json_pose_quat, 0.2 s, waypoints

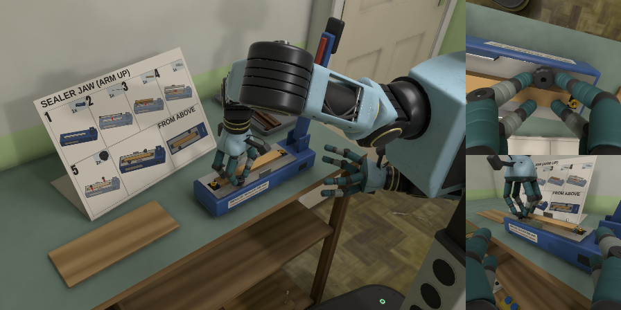R 205 196 92, 56 83 -2, 83 -56 1, 112, tips 19 -66 131, 19 66 131, -19 66 131, -19 -66 131. L 279 415 88, -1 0 -100, -46 89 0, 24, tips 19 20 131, 19 -20 131, -19 -16 131, -19 17 131. Base. Camera -430 750 757, 71 -33 -62, -39 -92 4
{"right": {"position": [0.205, 0.196, 0.092], "rotation": [0.328, -0.628, -0.337, -0.620], "gripper": 0.112, "thumb": [0.019, -0.066, 0.131], "index": [0.019, 0.066, 0.131], "middle": [-0.019, 0.066, 0.131], "ring": [-0.019, -0.066, 0.131]}, "left": {"position": [0.279, 0.415, 0.088], "rotation": [0.003, 0.237, -0.971, -0.001], "gripper": 0.024, "thumb": [0.019, 0.020, 0.131], "index": [0.019, -0.020, 0.131], "middle": [-0.019, -0.016, 0.131], "ring": [-0.019, 0.017, 0.131]}, "base": [0.000, 0.000, 0.000]}

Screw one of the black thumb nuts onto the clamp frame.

{"right": {"position": [0.205, 0.196, 0.093], "rotation": [0.328, -0.627, -0.338, -0.620]}, "left": {"position": [0.282, 0.410, 0.088], "rotation": [0.003, 0.095, -0.995, -0.001], "gripper": 0.005, "thumb": [0.019, 0.010, 0.128], "index": [0.019, -0.003, 0.125], "middle": [-0.019, -0.004, 0.126], "ring": [-0.019, 0.006, 0.126]}}
